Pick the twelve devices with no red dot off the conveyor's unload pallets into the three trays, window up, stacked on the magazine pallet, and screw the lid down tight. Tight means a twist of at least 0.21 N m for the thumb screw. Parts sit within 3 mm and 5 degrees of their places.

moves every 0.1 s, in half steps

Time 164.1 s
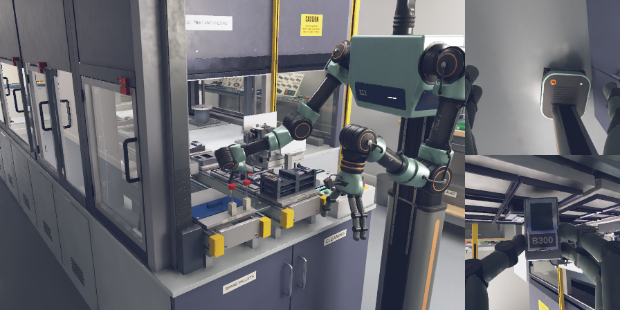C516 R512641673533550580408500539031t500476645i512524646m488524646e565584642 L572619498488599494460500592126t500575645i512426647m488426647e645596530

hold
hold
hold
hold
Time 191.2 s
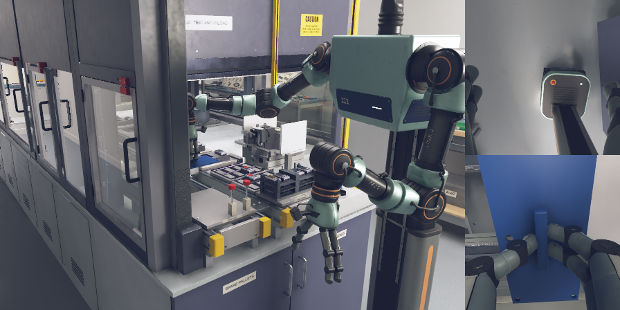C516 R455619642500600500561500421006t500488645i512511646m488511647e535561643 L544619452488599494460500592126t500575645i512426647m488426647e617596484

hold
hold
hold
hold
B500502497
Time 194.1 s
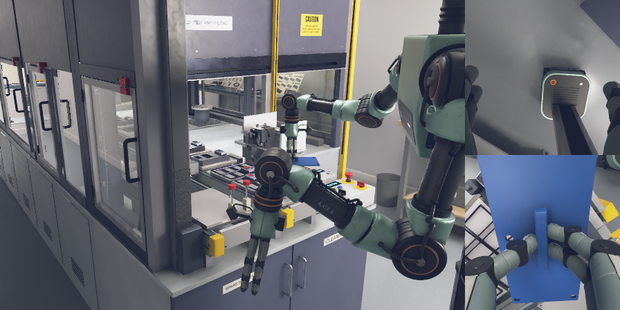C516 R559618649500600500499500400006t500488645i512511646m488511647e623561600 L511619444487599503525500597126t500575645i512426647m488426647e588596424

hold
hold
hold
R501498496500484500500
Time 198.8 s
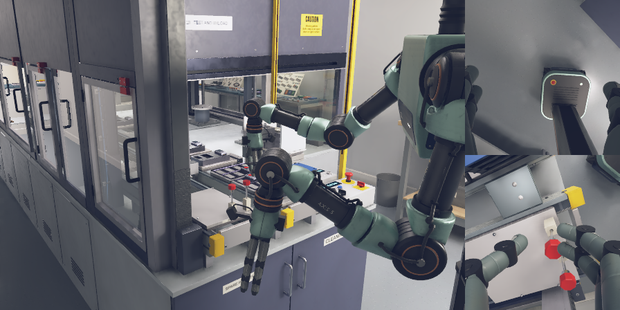C516 R517619606500600500531500405031t500475645i512523646m488524647e588574573 L511619444487599503525500597126t500575645i512426647m488426647e588596425

R466518461502510500500
R487514483
R499504496
hold
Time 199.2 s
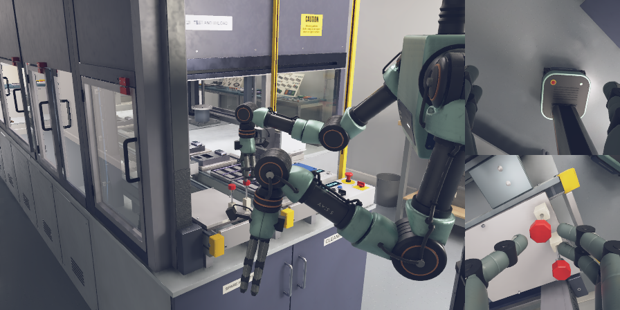C516 R512621601500600501526501404031t500475645i512523646m488524647e585574569 L511619444487599503525500597126t500575645i512426647m488426647e588596424

hold
hold
hold
R500506500
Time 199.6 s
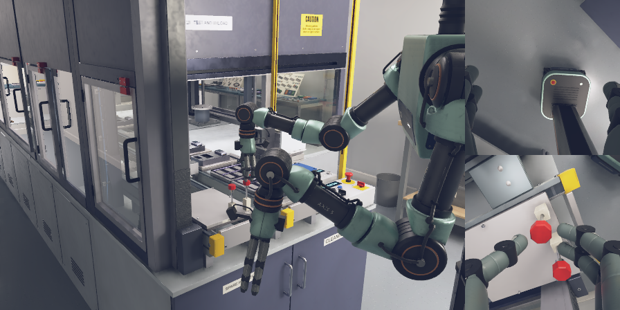C516 R512621601500600500527500404031t500475645i512523646m488524647e585574569 L511619444487599503525500597126t500575645i512426647m488426647e588596424

R499516504
R499524504498500502500
R502524500
R502514498500502500500
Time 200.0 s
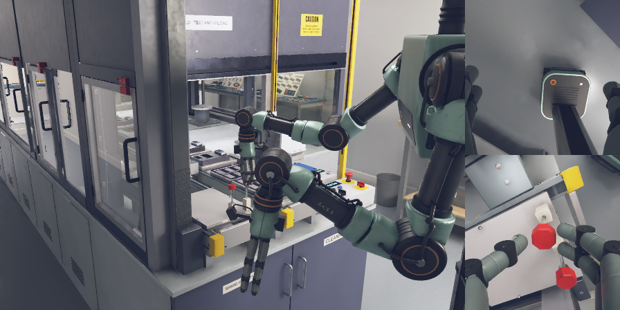C516 R512626602500600499526499404031t500475645i512523646m488524647e584573569 L511619444487599503525500597126t500575645i512426647m488426647e588596424

hold
hold
hold
Rt500505500i500495500m500494499
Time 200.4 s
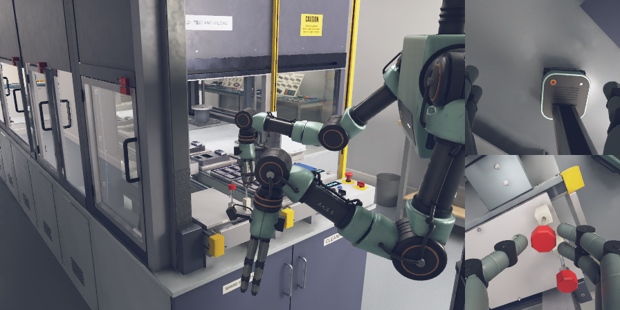C516 R512627602500600500526500403031t500476645i512523646m488524647e584573569 L511619444487599503525500597126t500575645i512426647m488426647e588596424

hold
Rt500505500m500494500
R502498498t500505500i500495500m500495500
Rt500502500i500499500m500495500
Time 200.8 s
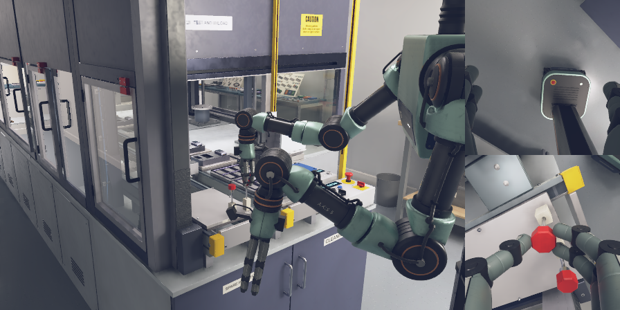C516 R512627602500600500526500403020t500481646i512519647m488517647e584573569 L511619444487599503525500597126t500575645i512426647m488426647e588596424

Rt500504499i500497499m500498499
Rt500508497i500494498m500495498
Rt500511495i500491497m500493497
R502486498
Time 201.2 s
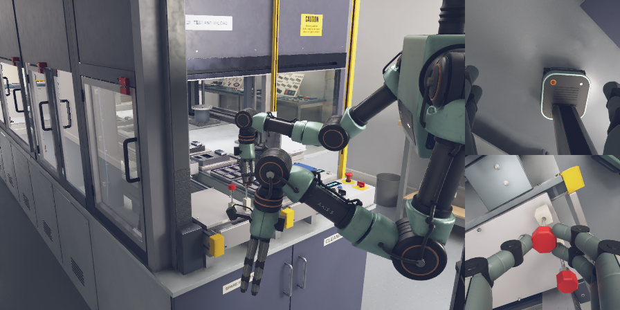C516 R512627602500600500526500403018t500482645i512518646m488517646e584573569 L511619444487599503525500597126t500575645i512426647m488426647e588596424

R502464498t500511496i500490497m500492497
R502446498
R502440498
R508442512t500511496m500491497
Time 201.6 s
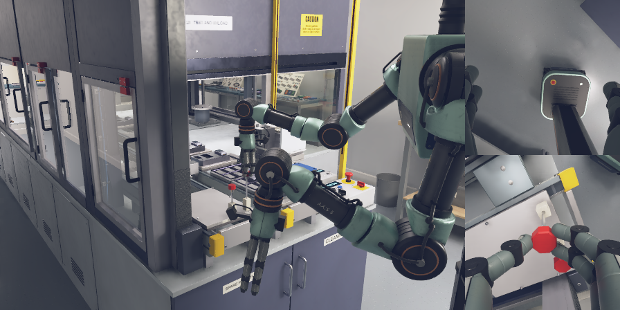C516 R512616602500600500526500403017t500482645i512518646m488516646e584572570 L511619444487599503525500597126t500575645i512426647m488426647e588596424

R518448537t500512496i500490497
R529452562
R539458583
R543460592
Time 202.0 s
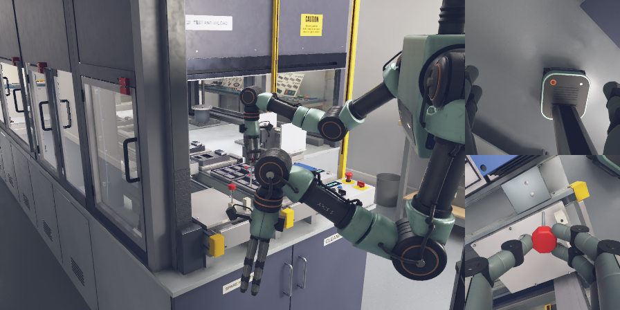C516 R518607616500600500526500403017t500483645i512518647m488516646e586568578 L511619444487599503525500597126t500575645i512426647m488426647e588596424

R544460596
R549466591
R561474586
R573484576
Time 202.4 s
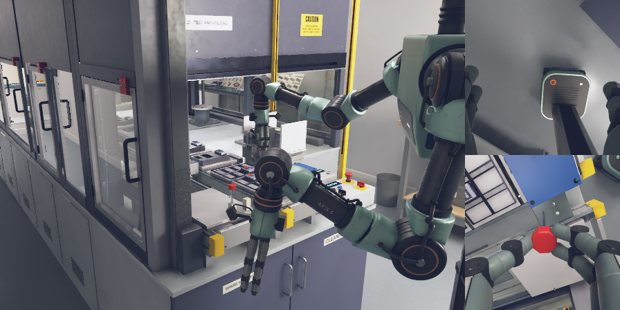C516 R529601636500600499526499403017t500483645i512518647m488516646e591560589 L511619444487599503525500597126t500575645i512426647m488426647e588596424

R583494570
R587498567
R586498565
R574500554
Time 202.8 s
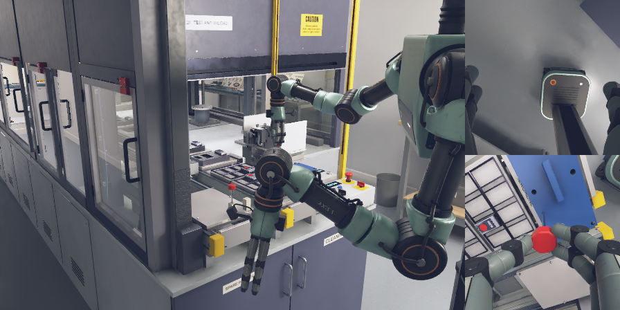C516 R546601650500600500526500403017t500483645i512518647m488516646e605557598 L511619444487599503525500597126t500575645i512426647m488426647e588596424

R555504537
R534504522
hold
hold
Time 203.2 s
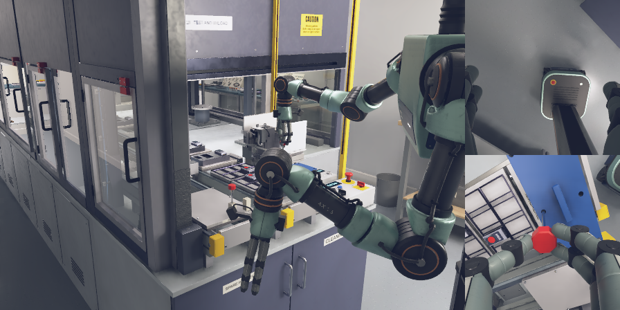C516 R552603655500600499526500403017t500483645i512518647m488516646e610555601 L511619444487599503525500597126t500575645i512426647m488426647e588596424

R501496496
R503496497i500489496
R505500497
R507506497
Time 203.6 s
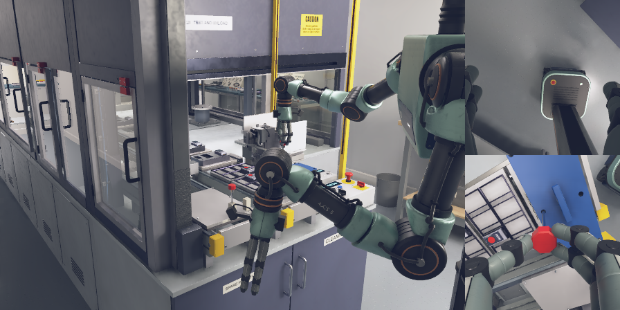C516 R552603655500600500526500403017t500483645i512517646m488516646e610555601 L511619444487599503525500597126t500575645i512426647m488426647e588596424

R505510497
R503512497
R503510495
hold
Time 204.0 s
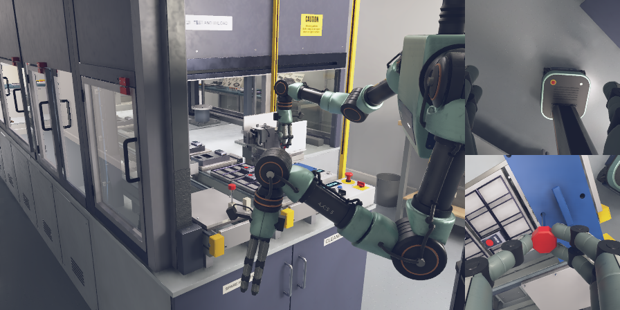C516 R553606655500600500526500403017t500483645i512517646m488516646e611556601 L511619444487599503525500597126t500575645i512426647m488426647e588596424

R501498496t500513495i500488496
hold
Rm500490497
R503506497t500514494
R500520498i500487495
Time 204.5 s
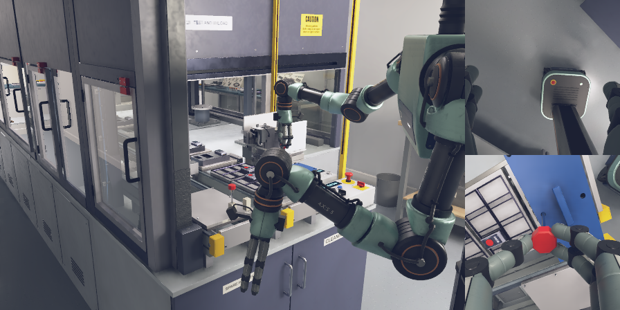C516 R553607655500600500526500403017t500483645i512517646m488516646e611556601 L511619444487599503525500597126t500575645i512426647m488426647e588596424

R500536498
R500546498m500489496
R503552497
R503552497
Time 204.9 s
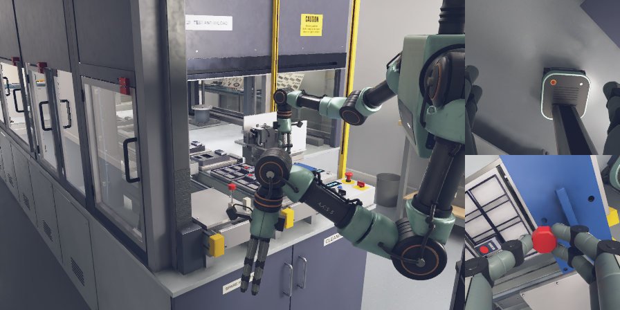C516 R552616655500600499526499403017t500483645i512517646m488516646e609559599 L511619444487599503525500597126t500575645i512426647m488426647e588596424

R503544497
R503534497
R501520496
R501506496
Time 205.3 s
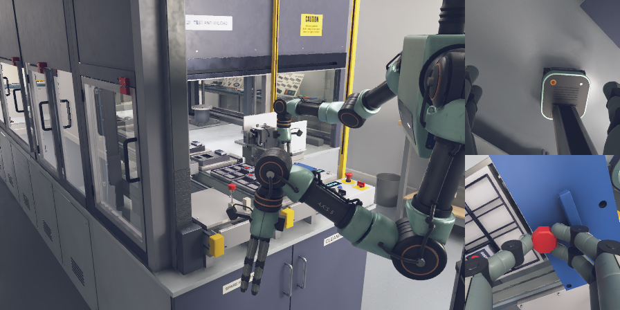C516 R552625655500600499526499403017t500483645i512517646m488516646e607560597 L511619444487599503525500597126t500575645i512426647m488426647e588596424

hold
R503496497
hold
R503496497500516500500
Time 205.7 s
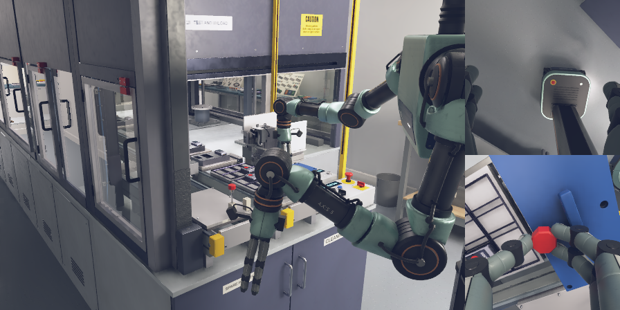C516 R552625655500600500525500403017t500483645i512517646m488516646e607560597 L511619444487599503525500597126t500575645i512426647m488426647e588596424

R503498497500548500500
R505498497500572500500
R505500497502580500500
R505498497502580500500
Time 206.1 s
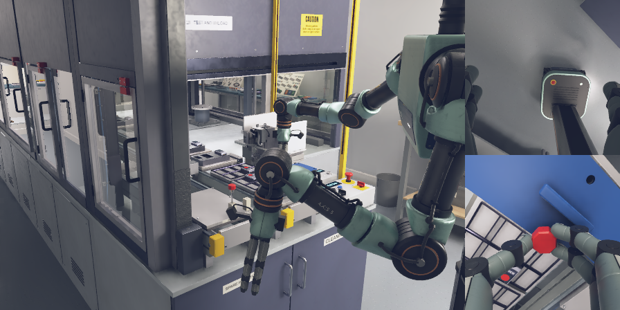C516 R553625655500600500475500403017t500483645i512517646m488516646e608561597 L511619444487599503525500597126t500575645i512426647m488426647e588596424

R505498497500582500500
R503500497500582500500
R503500495500580500500
R503498495500580500500
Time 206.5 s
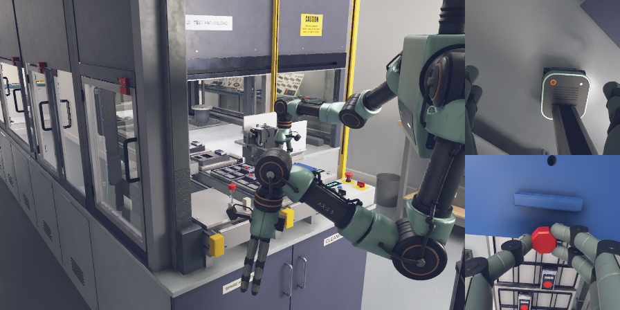C516 R553625655500600500425500434017t500483645i512517646m488516646e608561597 L511619444487599503525500597126t500575645i512426647m488426647e588596424

R503498495500580500500
R503500495500580500500
R503498495500580500500
R503498495500582500500
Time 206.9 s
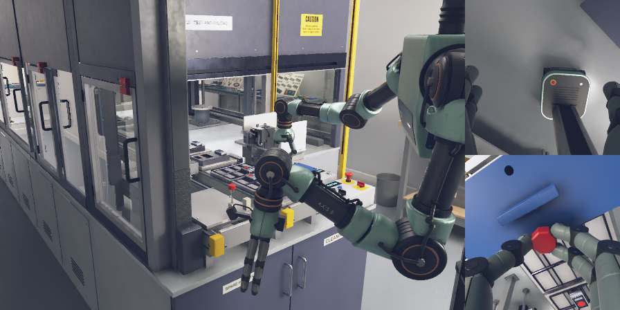C516 R553625655500600500401500485017t500483645i512517646m488516646e609561597 L511619444487599503525500597126t500575645i512426647m488426647e588596424

R503500495500580500500
R503500495500582500500
R503500495500582500500
R503498495500580500500
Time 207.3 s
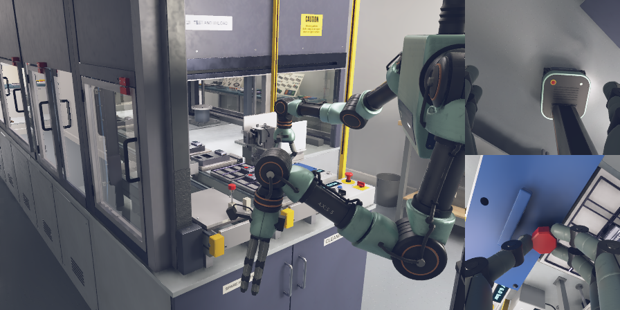C516 R553625654500600500410500543017t500483645i512517646m488516646e609561597 L511619444487599503525500597126t500575645i512426647m488426647e588596424

R501498494500580500500
R501500494500580500500
R501498494500580500500
R501498494500580500500
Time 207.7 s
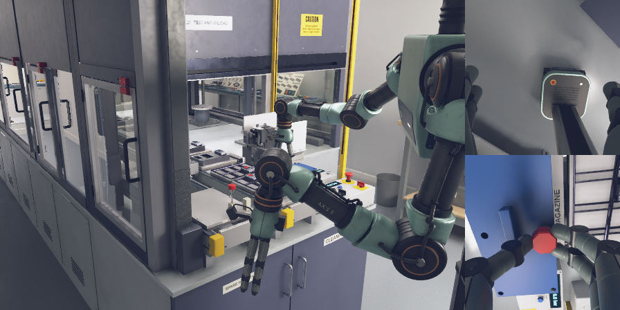C516 R553625654500600500448500586017t500483645i512517646m488516646e609561597 L511619444487599503525500597126t500575645i512426647m488426647e588596424

R501498496500580500500
R501498496500582500500
R501498496500582500500
R501498496500580500500
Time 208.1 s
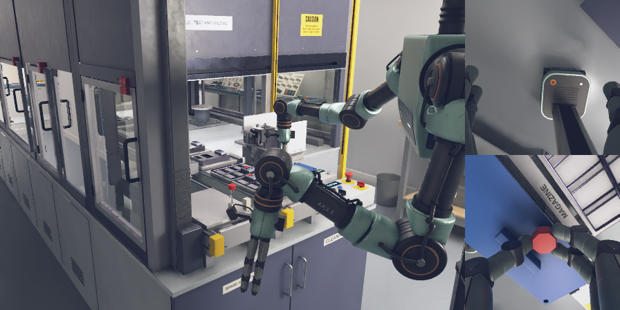C516 R553625654501600500505500600017t500483645i512517646m488516646e608561597 L511619444487599503525500597126t500575645i512426647m488426647e588596424

R501498496500580500500
R501500496500580500500
R501498496500580500500
R501498496500580500500
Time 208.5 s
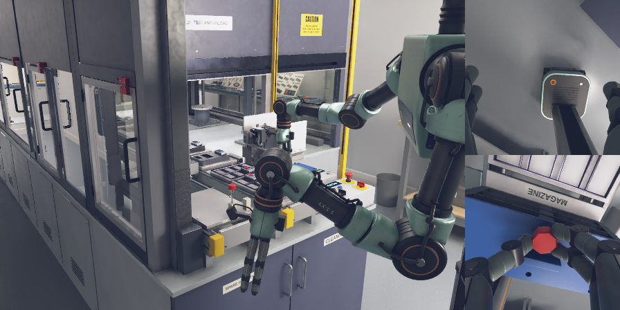C516 R552625654501600500559500581017t500483645i512517646m488516646e608561597 L511619444487599503525500597126t500575645i512426647m488426647e588596424

R501498496500580500500
R501498496502580500500
R500498498502580500500
R500498498500580500500
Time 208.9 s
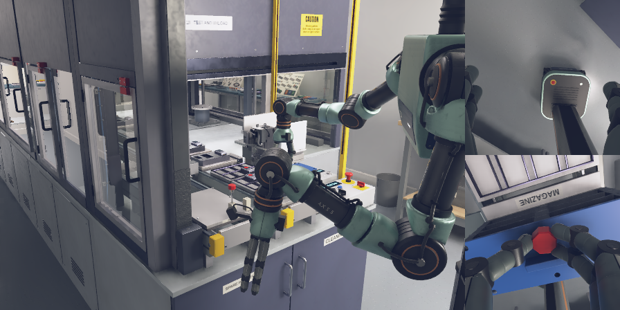C516 R552625654501600500594499535017t500483645i512517646m488516646e608561597 L511619444487599503525500597126t500575645i512426647m488426647e588596424

R502498498500580500500
R502498498500580500500
R502500498500582500500
R502500498502580500500
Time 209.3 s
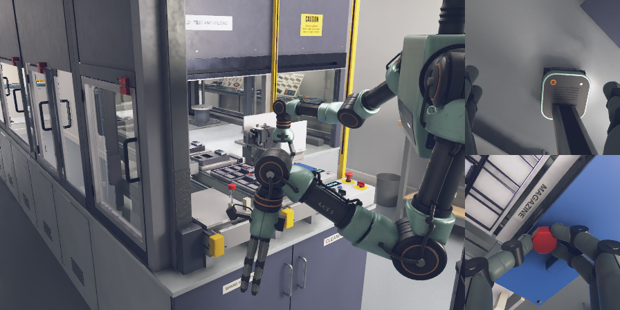C516 R552625654500600499597499477017t500483645i512517646m488516646e607560597 L511619444487599503525500597126t500575645i512426647m488426647e588596424

R502498498502580500500
R502498498500556500500
R503498497500524500500
hold
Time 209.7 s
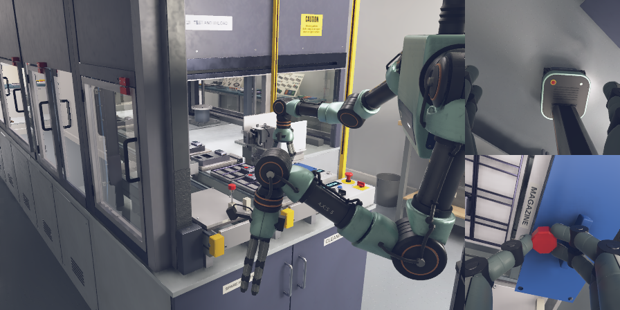C516 R552625654500600500585500447017t500483645i512517646m488516646e607561597 L511619444487599503525500597126t500575645i512426647m488426647e588596424

hold
Rt500514495i500489496m500490497
Rt500506498i500495499m500496499
Rt500499500i500501500m500501500
Rt500498500i500502500m500502500
Rt500497500i500503500m500503500
R500498498t500497500i500504500m500504500
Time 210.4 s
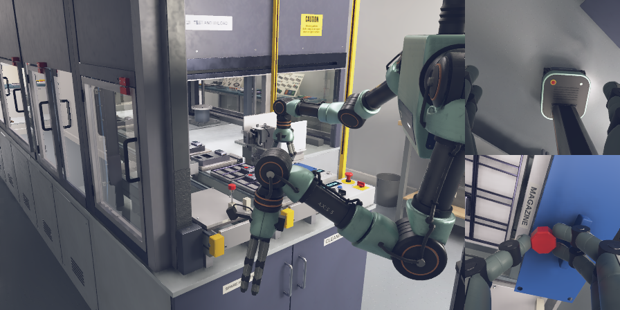C516 R552625654500600500585500447022t500480645i512519646m488518646e607561597 L511619444487599503525500597126t500575645i512426647m488426647e588596424

hold
Ri500502500m500503500
Rt500499500m500502500
Rt500499500i500501500m500502500
R502496498
